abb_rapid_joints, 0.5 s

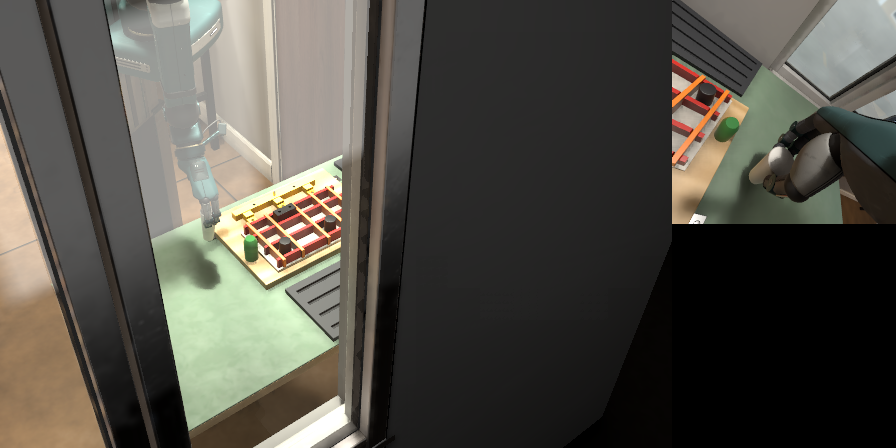R joints 47 48 136 -36 -2, 332 -268 127, -8 5 -100, 71 -70 -9, 28, tips 15 24 124, 24 67 126, 6 66 124. Torso joints 838. Base. Camera 1104 -1374 1257, -29 69 -66, 92 39 1
MoveAbsJ [46.7,48.2,136.1,-35.9,-2.4], vmax, fine, tool0;
g_MoveTo 27.5;
Set_thumb [14.6,24.3,124.1];
Set_index [24.1,67.2,125.5];
Set_middle [5.8,66.4,124.4];
Set_torso [837.8];
Set_base [0.0,0.0,0.0];

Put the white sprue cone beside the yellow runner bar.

MoveAbsJ [28.8,48.3,144.0,-42.9,-1.8], vmax, fine, tool0;
g_MoveTo 13.0;
Set_thumb [16.7,44.0,119.1];
Set_index [22.5,56.1,122.5];
Set_middle [5.6,59.7,122.1];
